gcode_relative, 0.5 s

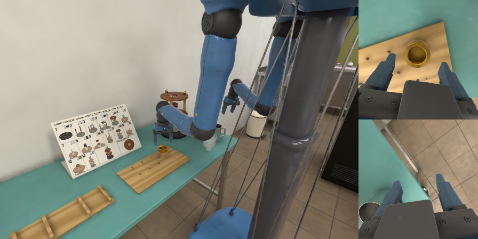R 447 -386 166, 25 -8 -97, -30 -95 0, 65. L 474 171 103, 13 -5 -99, -35 -94 0, 82. Base. Camera -312 683 662, 71 -57 -41, -62 -78 1

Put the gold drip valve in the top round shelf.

T2 G91 G1 X-0.1 Y1.2 Z-11.8
